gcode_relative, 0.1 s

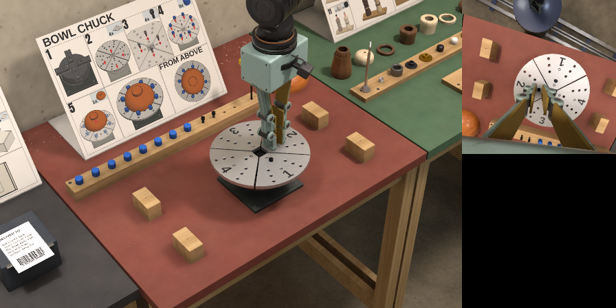R 581 308 120, 0 -1 -100, -31 95 -1, 16. Camera -531 977 1192, 67 -34 -65, -47 -88 -3

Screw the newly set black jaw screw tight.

G91 G1 X0.0 Y0.0 Z0.0 A0.0 B0.1 C8.6 S16.3
